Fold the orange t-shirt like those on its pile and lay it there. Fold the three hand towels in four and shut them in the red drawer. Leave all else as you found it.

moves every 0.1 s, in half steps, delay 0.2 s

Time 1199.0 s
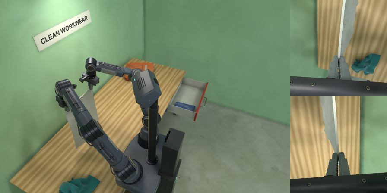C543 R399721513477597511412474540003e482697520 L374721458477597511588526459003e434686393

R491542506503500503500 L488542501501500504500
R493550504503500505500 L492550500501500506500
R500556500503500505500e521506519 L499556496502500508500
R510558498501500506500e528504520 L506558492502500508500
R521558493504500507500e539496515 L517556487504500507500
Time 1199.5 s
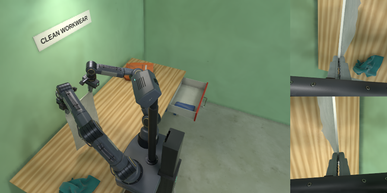C543 R397729513474596512413472540003e484697523 L371729459475596512587528459003e434686392

R530554486504500507500 L527556483504500507500
R537550482503502505500 L534550479
R541548481 L538548480
R543544483 L540546479
R545544480 L544546476
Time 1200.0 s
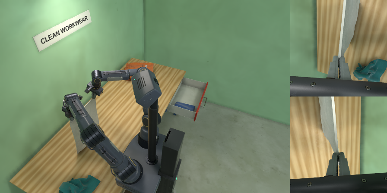C543 R402743511469594514415466539003e494696525 L376743457470594515585534460003e439684384

R548542477 L547542474
R550540477 L549540473
R552540478 L551540473
R554540478 L551540473
R554538476 L553540472
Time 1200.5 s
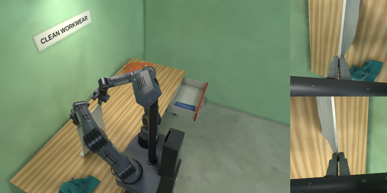C543 R412754506469594515415466540003e505692522 L387754452470594515585534460003e444682377

R554538476 L553540472
R552540476 L551540473
R552544476 L551542474
R550544477500500498500 L549544475
R550542479 L547542475
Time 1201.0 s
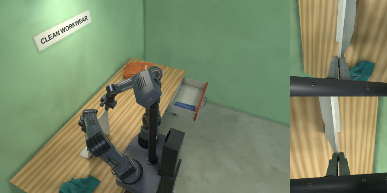C543 R425764500469594514415466540003e515687513 L400764446470594515585534460003e449682371

R550544479499500496500 L549544475498500499500
R550544479 L549542475497500497500
R548544479497500497500 L547544475
R548544479 L547544475499500496500
R548544477499500496500e511494472 L547544475
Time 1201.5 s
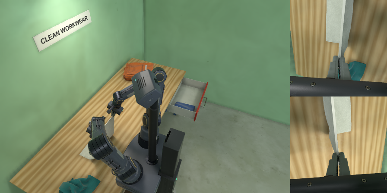C543 R436775495470595514414467540003e521683503 L411775441471595514586532460003e451682368

R550544477499500496500e509496477 L547544475497500497500
R550544479499500496500 L547546475
R548542479499500496500 L548546477497500497500
R543538483499500496500 L544540478
R537534484 L536532480497500497500
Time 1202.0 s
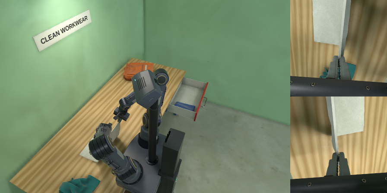C543 R448786490473595512414470540003e524682497 L423786435473595513587530460003e452682368

R530528488500500498500 L527526485
R522520490 L520520489
R513510495500500498500 L513510493
L507504494
hold
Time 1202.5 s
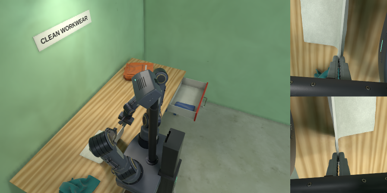C543 R456794486474596512413472540003e522683500 L431794432475596512587528459003e451681371

hold
L501500498500500500500
hold
hold
hold
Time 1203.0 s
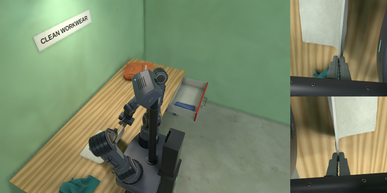C543 R456795486475596511413472540003e522683501 L431795431475596512587528459003e451681371

R496504501498498492500 L492500500497500495500
R483504506495500487500e447546623 L480502501495500489500
R468506512492500484500e428564638 L467508507491498482500e478502526
R462508514491500480500 L459510509488498478500e468504537
R458510513489500474500 L454512508487500474500
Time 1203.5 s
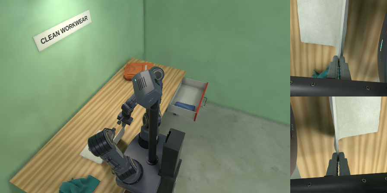C543 R454795486480598509411478541003e517687513 L429795432480597510588522459003e449681372

R454512514489500472500 L452512506487500472500
R450514515491500473500 L448514507487500474500
R451518517492500477500 L447516510488500478500
R449520517493500481500 L445520510489500480500
R449520517494500483500 L445522512491498482500
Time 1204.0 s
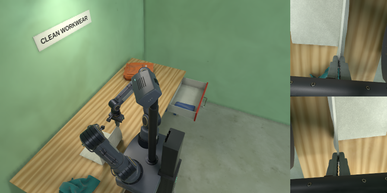C543 R442799490502600498409503541003e497704535 L416798435502600500591498458003e438684382

R449522517494498483500e435558519 L445524510492498484500
R449524519493500481500 L445526510490500484500
R452526523494500483500 L448528513490500484500
R452528523494500483500 L448530515490500484500
R454530522494500485500 L450532515492500484500
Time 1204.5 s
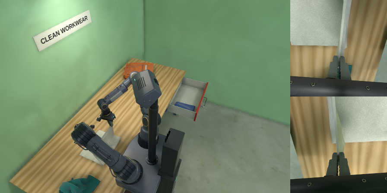C543 R428805494519598491411521540003e479718541 L402804439518598492589480459003e423693392

R455530524497500486500 L452534514492500485500
R455532524497500486500 L453536516493500487500
R456536524497500486500 L455540516493500487500
R456538524495500487500 L455542516492500485500
R458538523495500489500e453558487 L458540515493500487500
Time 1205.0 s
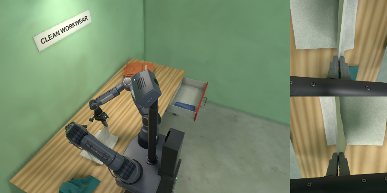C543 R416813500532594485415535538003e465731540 L390813445532594487585466461003e409707402

R460542523498500490500e455562485 L458542515493500489500
R460544521498500490500e455556477 L458546515494500491500
R460546521498500492500e456554472 L460550512494500491500
R462544520498500492500 L462550512494500491500
R468548519498500492500 L466552511494500493500
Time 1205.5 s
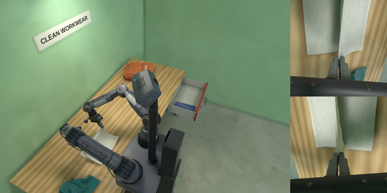C543 R405824505542589481419546537003e453746536 L379824450542589482581455463003e399725411

R473548515499500494500 L471552509494502493500
R479548514499500496500 L477550506497502495500
R483540513500500498500 L482544503497500497500
R488532511500500498500 L488534501498500499500
R492522508 L492524500498500499500
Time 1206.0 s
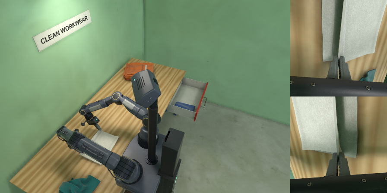C543 R398837508547585478422552535003e444759528 L371837453547586479578448464003e395746419

L495514497
R499500504
hold
L501498496
R501496504500500500507 L501498496498500500514
R503496503 L503496495498500500507
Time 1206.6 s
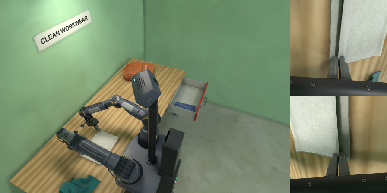C543 R396842509548585478423553535003e441764525 L370842454549585479577447464003e394754421

R506494500500500502515 L506496492498500500515
R506492499 L509494494
R504490499500500502504 L507492496498500500516
R498492500503500505500 L500494500501500506500
R492494502505500511500 L495496503505500511500
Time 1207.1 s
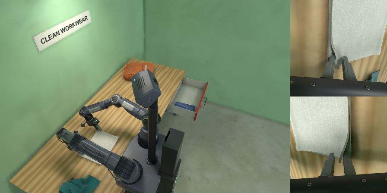C543 R397841509548585478423553535022e442764526 L370841453548585479577447465013e394753421

R485496506505500513500 L487496507507500513500
R480496509506500515504 L480494509506500515504
R478492510508500516500 L478492510506500515500
R482486509508500516504 L479484507508500516504
R485474506509500518500e517474516 L485474506509500520500
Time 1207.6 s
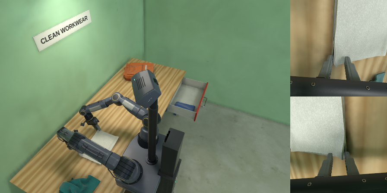C543 R393840510540590482418544537026e443760528 L367840455540590482582456463027e395748420

R493466504509500520500 L491466504510500522500
R503468503508506516500 L500468506506496517500
R514474505505512511500 L502472508505490511500
R521476503503518505500 L505476513502482508500
R528472505504522507503 L506472517502478510505
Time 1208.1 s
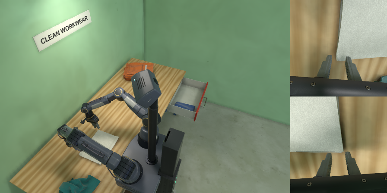C543 R391834512525596488414528542030e448752532 L364834457526596489588472462031e397736417

R533470502504524507500 L509472520503476512500
R535472501504526509504 L510472522505474513504
R537476499506528509500 L510478524503474514500
R536482495506530507500 L513482526503474512500
R537488491503530503500 L513488528501472510500
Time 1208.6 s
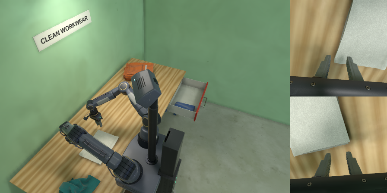C543 R398827513516598488422520560034e458742539 L366827462518598496596482481035e400727416

R540490486500528502500e533480514 L516490529500472508500
R543490483500528502500 L520492530498472509500
R545492482502528500504 L523492531498472509500
R546494480502530500500 L525492535498470509500
R546496480500528500500 L526494537500470506505
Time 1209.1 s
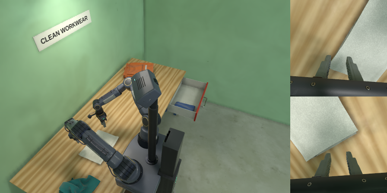C543 R408825510510599487440516578034e468734543 L370825470510600499599491505035e406722420

R546494480500528502500 L528496538500472506500
R545494480502530501500 L528496538498472509500
R543496481502528500500 L528496536498472509500
R541498481500528500500e523482500 L528496536500470508505
R537498482500528500503 L526496539500472508497
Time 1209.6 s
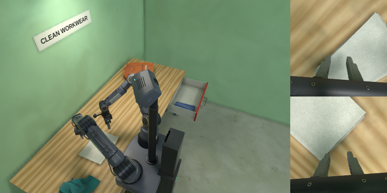C543 R420824506505599487463514592038e476725543 L376824479503600499595498531038e413719429

R533496483500528502500 L526496537498472507500
R529498482502528500500 L525500535497472505500
R527500483500528500500 L527502534497470505500
R525504483500528500496 L525504535497470505500
R525508485500528500497 L528506536497470503500
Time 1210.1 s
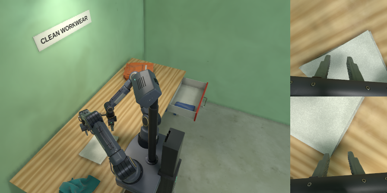C543 R428824501502599486487514598041e481719542 L383824489497600497584504554037e421719438

R521510484500526500500 L525510535497472503505
R520512482500526500500 L525512535497472503500
R518514481500526500500 L525514535497470503500
R518516481500526500500e490500494 L525516535497470505500
R516518481500526500500e486502495 L525518533497472505497
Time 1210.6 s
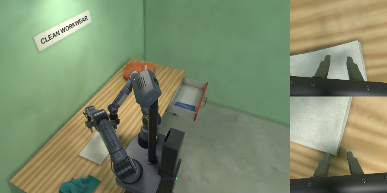C543 R434827498498599486511514598038e482715539 L389826499496600493567508574039e428725447

R516520481500528500500 L527520534497472503500
R512518482500524500500 L522518529497474503500
R508516483500520500500 L521516526499478502500
R505512488500514500500 L515512519500484502500
R504508493500512500500 L512508514500488502500
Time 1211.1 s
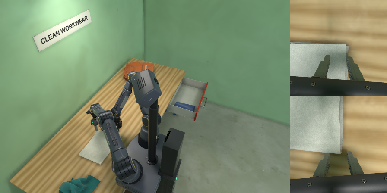C543 R437831494495599487533514593038e478714537 L395831508495599488546513588039e434735455

R501504496 L506504507
L504500501500498500500
hold
hold
hold
hold
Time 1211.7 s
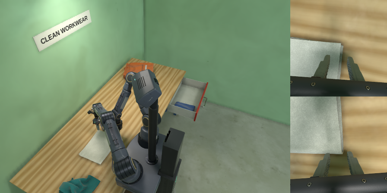C543 R437833493494599487539514591038e475714535 L397833511495599488540514591039e435739457

hold
R501498496 L499498496
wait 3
R500508498 L501506498
R499518496 L501516496
R497530497 L499530496
R495536497 L497536497
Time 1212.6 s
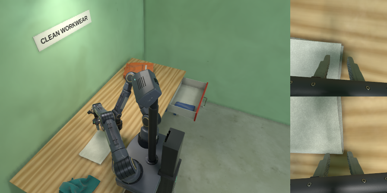C543 R437834493494599487539514591038e475714535 L397833511495599488540513591039e435740457

R494540500 L497542497
R495540497 L499540494
R497532497e478528504 L500530494
R499518496e486520503 L499518496
R501508498e495510503
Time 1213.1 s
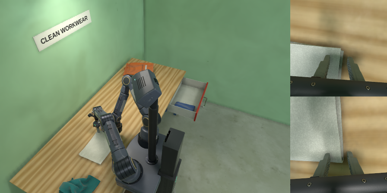C543 R436843493495599487539514591038e467721535 L396843510495599487540514591039e434746458

Re494508501
hold
hold
R501506496498500500496 L499506494498500500496
R500506492496500501491 L498504492496500501491
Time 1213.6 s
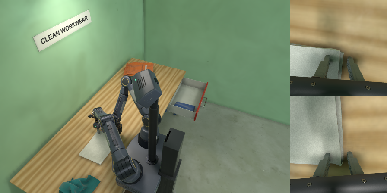C543 R436845492494599488539514591038e466722536 L396845510495599488540513591038e434748458

R499506490 L498504490
R499506488494500501486 L497506488497500503486
R497504488 L497506486497500503500
R498504490496500501495 L497504488496500501493
R498504490497500503500 L497504488496500501500
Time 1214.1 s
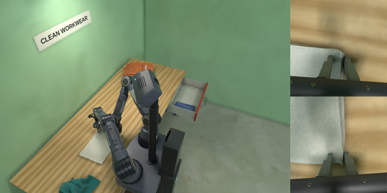C543 R435845492494599485539516591024e466723536 L396845509494599486539516591025e434748459

R500504492497500503495 L499506490496500501495
R500504492496500501500 L499504488496500501500
R500504492496500499495 L499506490496500501496
R500504492 L498506490
R500504494498500500496 L498506490498500500495
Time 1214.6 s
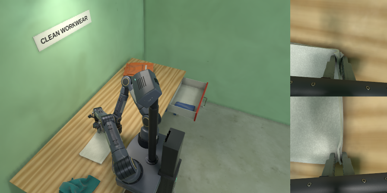C543 R434845490492598482538520590011e466723537 L395845508493598483539519590012e434748459

L498506490498500500500
R503506495
hold
hold
hold
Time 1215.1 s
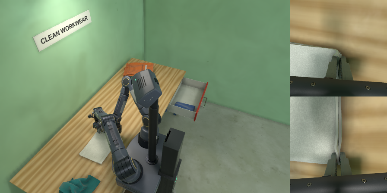C543 R434845489491598481538521590007e467724537 L395844508492598482539520590008e434749459

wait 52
R503494495503500497500 L502494491502500500500
R502480493507502496500 L501480489505500497500
R499464490509502496500 L499464488509500496500
R498452486513500495500 L497452486513500495500
R496446483515500494500 L494446483515500494490
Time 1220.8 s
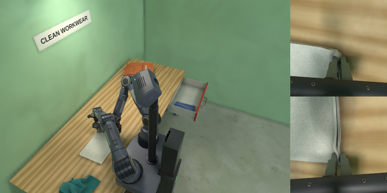C543 R434842489493598484539518590007e466722536 L395842506494598484539518590006e434746458

R492448475515500492500e494470469 L490448476517500494500e487434466
R488450468516500492500e485476465 L486448469517500494500
R486454462517500494500 L484452463515500494500
R483460457517500494500 L483458459515500492500
R482464453516500492500 L482464455516500492500
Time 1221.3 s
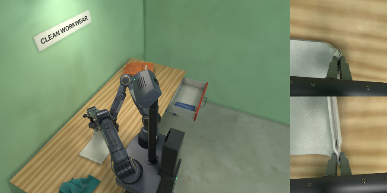C543 R432830483498600497540503592007e465713527 L392829501498600497540503592005e431728450

R479470450515500492500 L479470450516500492500
R479474450515500494500 L479474450515500494500
R478482448515500494500 L479482450515500494500
R478490446515500494500 L478488448515500494500
R478496446515500494500e450522443 L478494446516500492500
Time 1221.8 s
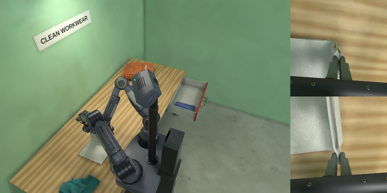C543 R426821471504599511540488591007e457710515 L387821489505599511540488591005e424715436

R477498444517500494500 L477496444516500492500
R478504446515500492500 L478502446515500494500
R478510448515500494500 L478510446515500494500
R479518450515500494500 L480516447516500492500
R479522452517500494500 L481522449516500492500
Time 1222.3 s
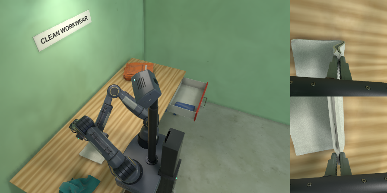C543 R420821458511597524538474589007e445714499 L381821475510597524539474589005e414711420

R480528454517500494500 L482528453519500493500
R483532457517500494500 L483534459519500493500
R486540462517500494500e467560434 L484540463519500493500
R488544468515500494500 L488544470516500492500
R493544479509500496500 L493544479
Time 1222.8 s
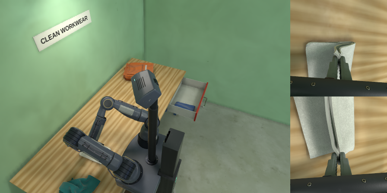C543 R415828446517591538536459583007e435724480 L375828463517591538536458583005e403715404

R497542486 L497542486504500499500
R499534496 L499532494
R500524498 L500524498
R502512500
L502504501
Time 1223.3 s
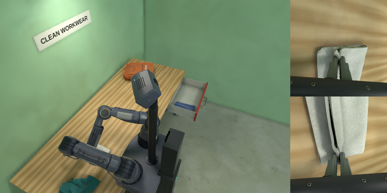C543 R413839441519588543535453581007e430736469 L373839459519588543535453581005e395725397

hold
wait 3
R505500503 L503498503
L503498505
hold
L502500501
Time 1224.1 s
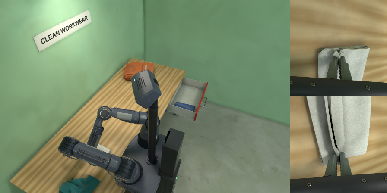C543 R413840441519588543535453581007e430737469 L373840459519588543535453581005e394726397

hold
R502498501500500500505 L502500501500500500514
R503498505 L503496505500500500508
R504498507500500500513 L504494507500500500516
R506496507 L504494507
R505494505500500500517 L504494507502500500520
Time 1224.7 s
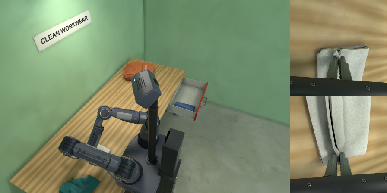C543 R413840442519588543535453581007e430737469 L374840460519588543535453581005e395726398

R502494500 L502494501
R498496492 L498496492
R493496481 L495496481
R492496475500500500504 L492496475500500500504
R491492473 L491492473
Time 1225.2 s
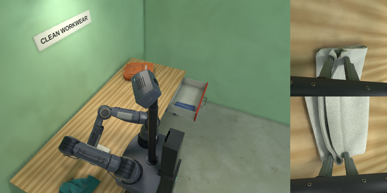C543 R413839442519588543535453581024e430736470 L373839460519588544535452581025e395726397

R490486476500500500508 L492486475498500500508
R493476481 L493476479
R497470486499500502505 L497470486498500500504
R499476494493500504500 L499478494493500504500
R500490502485500508504e501486537 L502490501485500508504
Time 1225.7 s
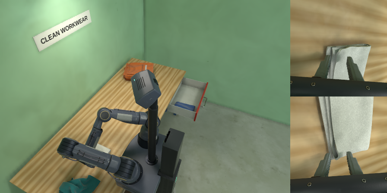C543 R410835435519588543535453581041e430737465 L370835453519588543535453581041e395724393

R502500508480500509500e502484547 L501498506480500509500
R501500506478500510504e505482550 L503500505478500510505
R503498503480500509500 L503500505478500510500
R503498503480500509500 L503498503480500509500
R503498503485500506500 L501498504487500505500
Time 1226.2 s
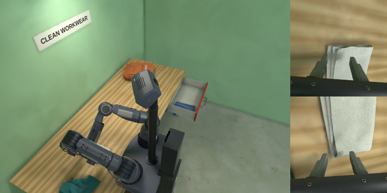C543 R410834436513595530538468587049e431732473 L370833454513594530538467587050e400718401

L502498501495500503500
hold
hold
R502506501 L502506501
R502516501 L502516501500500500504
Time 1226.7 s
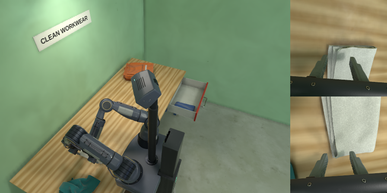C543 R410833436510597522539476589049e433729479 L371833454510597523539476589050e404716408

R501526504 L502526501498500500500
R501532504 L502532501498500500503
R501536506 L503536503
R501536504 L503536503498500500500
R501526504 L502526501
